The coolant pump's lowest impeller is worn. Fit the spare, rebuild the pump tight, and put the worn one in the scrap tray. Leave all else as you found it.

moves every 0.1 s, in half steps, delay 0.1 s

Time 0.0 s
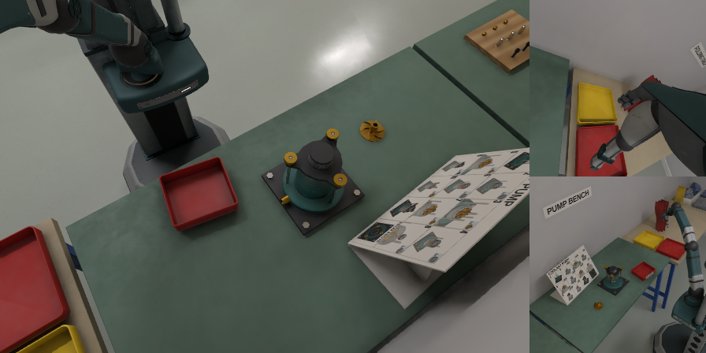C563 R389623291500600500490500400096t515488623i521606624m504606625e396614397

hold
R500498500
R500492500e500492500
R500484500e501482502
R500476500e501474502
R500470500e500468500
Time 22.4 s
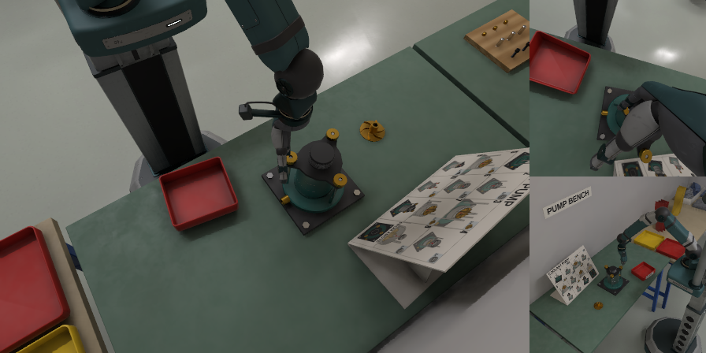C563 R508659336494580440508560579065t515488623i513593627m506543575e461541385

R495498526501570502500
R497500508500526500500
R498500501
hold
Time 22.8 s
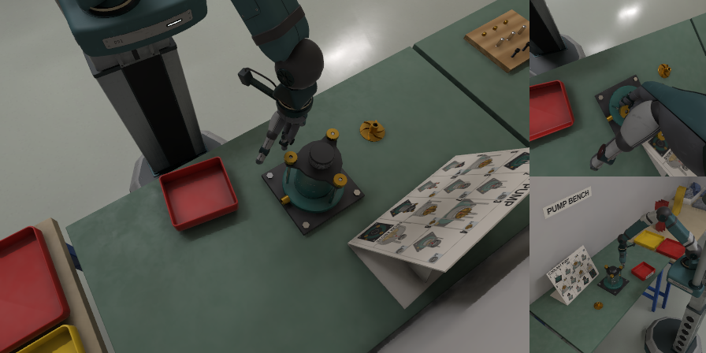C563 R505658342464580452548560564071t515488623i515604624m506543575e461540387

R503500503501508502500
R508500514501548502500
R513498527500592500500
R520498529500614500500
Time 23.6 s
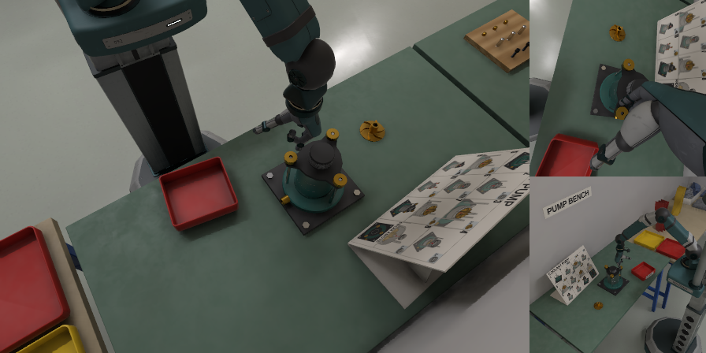C563 R510658350440580505579561493071t515488623i515604624m506543575e463542386

R516498492499620498500
R511500489499620498500
R507500489500618500500
R500500489500618500500
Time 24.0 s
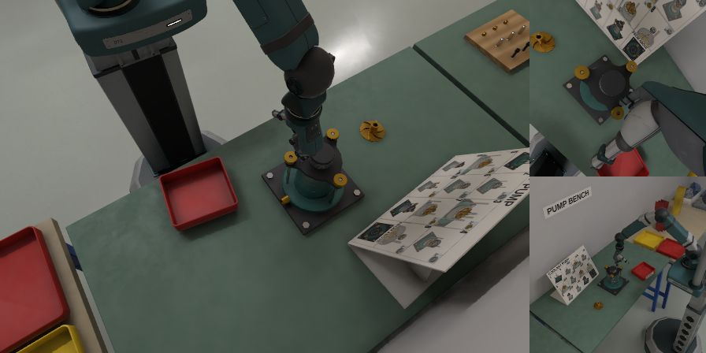C563 R515658351467580550544560434071t515488623i515604624m506543575e462543384

R497500493500618500500
R495500498500618500500
R496500501500620500500
R500502506500618500500
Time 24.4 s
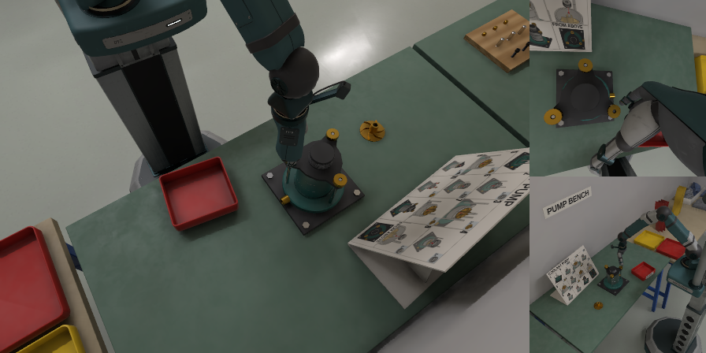C563 R516658349517580558476560424071t515488623i515604624m506543575e459540385

R506504511500618500500
R510508509500618500500
R515510505500618500500
R520510497500618500500
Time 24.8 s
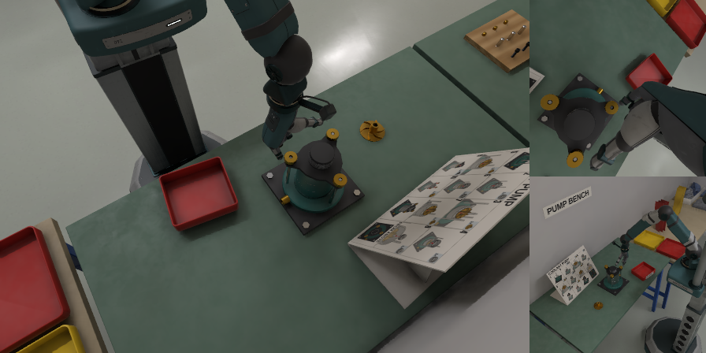C563 R519659350556580523426560470071t515488623i515604624m506543575e459538389

R524510489500612500500
R518508480500570500500
R510504477500518500500
R505502492500456500500
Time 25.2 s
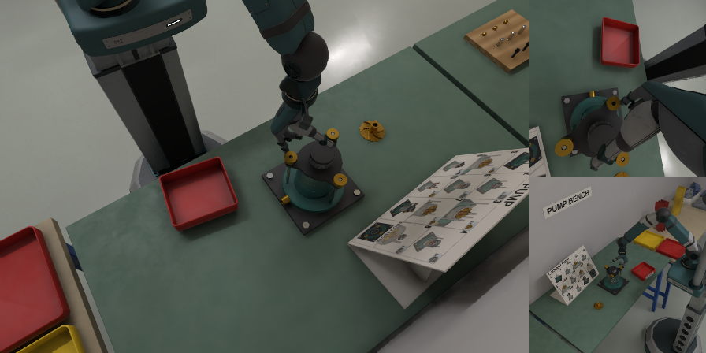C563 R523661346556580479425560528071t515488623i515605624m506543575e463541389

R503500507499406498500
R496500512499382498500i505498502
R492500514499378498500i506497502
R489502511499378498500i507496503
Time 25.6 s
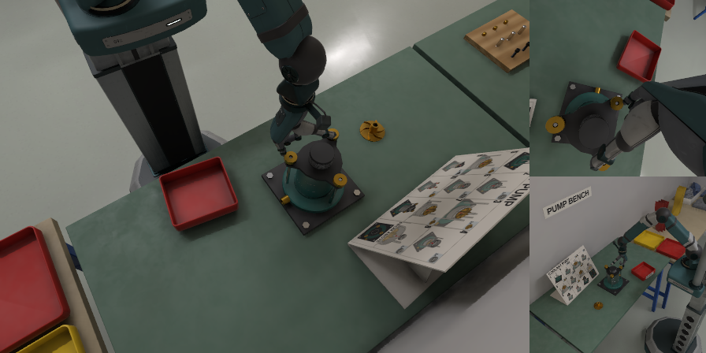C563 R523661349558580512421559485073t515488623i511609622m506543575e462541388

R485502512499376498500i506493503
R484500508499376496500i506492504
R485500506499378496500i505491504
R485502506499376498500i505491504
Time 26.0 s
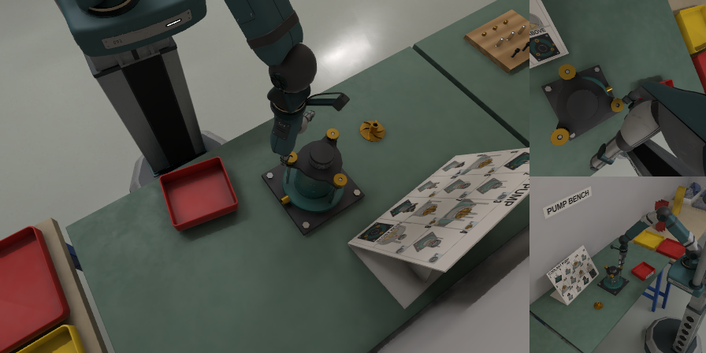C563 R518661352528580553461560430074t515488623i514609622m506543575e461541386

R484502504500376500500i504490504
R483500500500376500500i503489504
R480500499500378500500i502488504
R476502494500378500500
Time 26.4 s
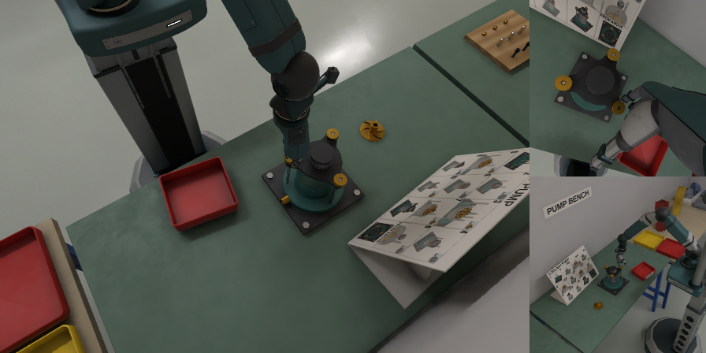C563 R513661352477580555531560426073t515488623i518609623m506543575e461542384

R477502491501378502500i500488504
R480502486501378502500i500488504
R483500483501378502500i499487504
R487500482501378504500i499486504
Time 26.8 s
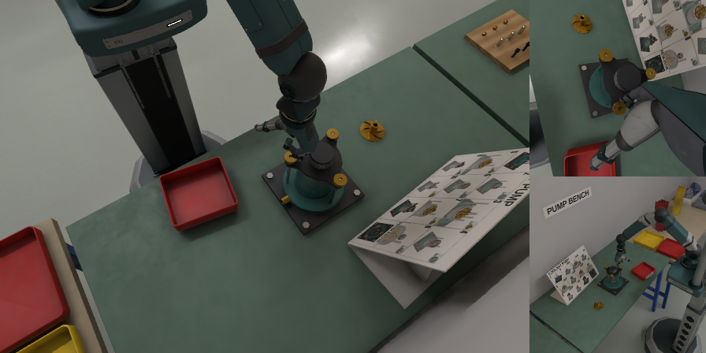C563 R508661348443581516577559477073t515488623i519608623m506543575e462543384

R490500480501378504500
R493500477501380502500i498485504
R499500475501380502500
R505502474501380502500i497483505
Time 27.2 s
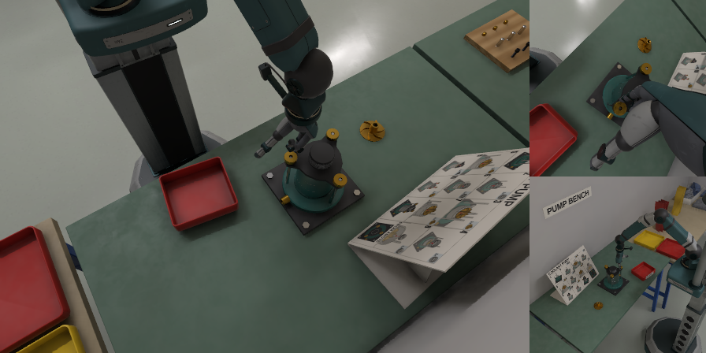C563 R508661342451580465566560545073t515488623i518609623m506543575e463544385

R510502475501380502500
R517500477500378500500i497482505
R523500481500386500500i498482505
R518500485499428498500i497482505
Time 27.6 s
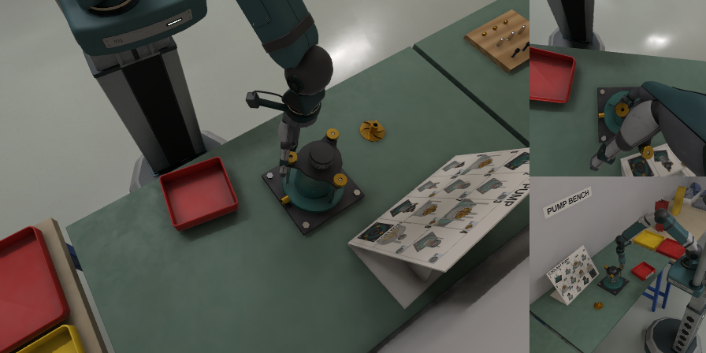C563 R512661338495580440505560580073t515488623i517607623m506543575e464544386

hold
hold
Ri496485503
R510500492497498497500
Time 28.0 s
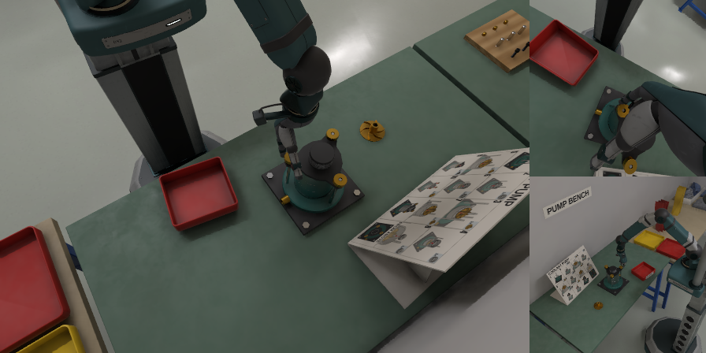C563 R514661337513581443480559578071t515488623i517605624m506543575e464544385

R521498492499460496500i495485503
R529498493499420496500i495486503
R506496481497468497500
R472496470497554497500
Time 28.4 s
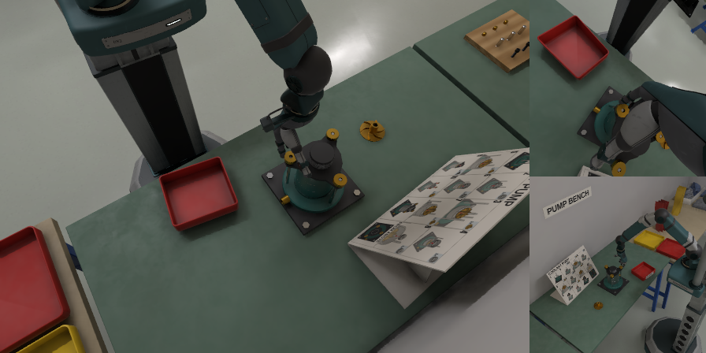C563 R517661337529581450458558569072t515488623i516606624m506543575e464544386

R458492486497606497500
R462488519497620499500i498496501
R473486540497620499500i501510498
R485488546500620500500i502513497
